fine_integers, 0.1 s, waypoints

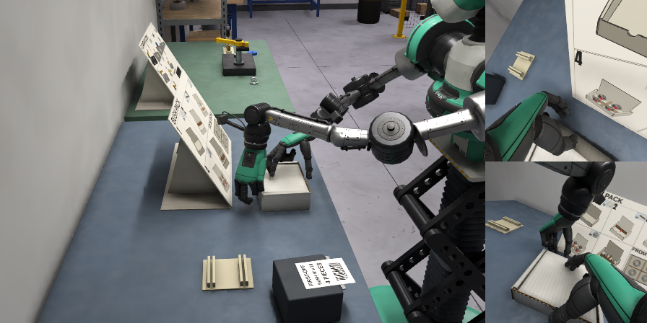R 493 -21 65, 13 33 -94, 99 -3 13, 91, tips 15 -6 124, 24 100 125, 6 99 125, -10 40 66, -22 39 59. L 609 21 42, -21 -37 -91, -46 -78 42, 40, tips 15 -20 125, 23 -74 125, 6 -74 125, -10 -41 65, -21 -39 59. Base. Camera 712 1135 717, -6 -88 -47, -100 8 -1
49340,-2126,6534,-20970,-20864,-4938,9079,1476,-615,12448,2384,9985,12530,606,9943,12507,-1006,4014,6607,-2152,3910,5943,60865,2141,4247,26227,-7072,-1559,3955,1471,-1952,12459,2343,-7417,12531,645,-7397,12538,-960,-4067,6549,-2086,-3934,5914,0,0,0

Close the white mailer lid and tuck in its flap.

49208,-2171,7092,-20902,-20764,-4675,8674,1486,-604,12417,2372,9907,12541,465,9197,12605,-1013,4017,6623,-2131,3918,5937,61184,2963,6423,26224,-7038,-1519,3014,1472,-2464,12459,2344,-6920,12531,645,-6882,12538,-963,-4068,6564,-2065,-3935,5916,-12,-13,5
